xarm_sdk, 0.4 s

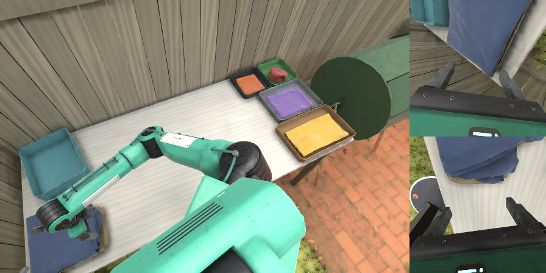R 539 13 190, 2 -10 -99, 83 -56 7, 106. L 607 246 154, 58 -36 -73, -61 40 -68, 87. Base. Camera 89 -1 1067, 20 -50 -85, -92 -40 2
right.set_servo_cartesian([539.5, 13.2, 189.9, 175.8, 4.4, 55.5])
right.set_gripper_position(821)
left.set_servo_cartesian([607.4, 246.1, 154.5, -137.1, 0.6, -122.6])
left.set_gripper_position(675)
base.move(0.0, 0.0, 0.0)

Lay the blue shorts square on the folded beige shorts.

right.set_servo_cartesian([482.7, 13.5, 209.0, 170.9, 3.2, 63.3])
left.set_servo_cartesian([553.9, 233.4, 203.5, -149.0, -6.5, -118.2])
left.set_gripper_position(799)
base.move(-0.1, 0.0, 0.0)
